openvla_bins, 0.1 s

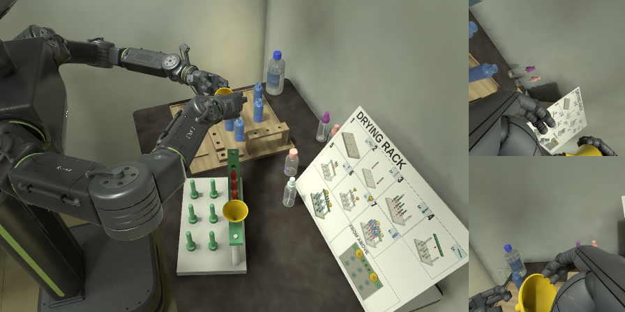R -26 -153 980, -21 -22 95, 97 -16 17, 51, tips 13 7 105, 20 71 105, 5 71 105, -8 35 50, -18 34 45. L -50 -205 1076, 29 45 -84, -91 -13 -39, 32, tips 12 -17 105, 20 -61 106, 5 -62 106, -9 -34 55, -18 -33 50. Base. Camera 875, -1 -67 -75

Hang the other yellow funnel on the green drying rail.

130 132 122 115 132 125 115 128 128 128 128 128 128 128 128 128 128 128 128 128 128 128 130 129 129 140 129 130 101 128 128 128 128 128 128 128 128 128 128 128 128 128 128 128 128 128 128
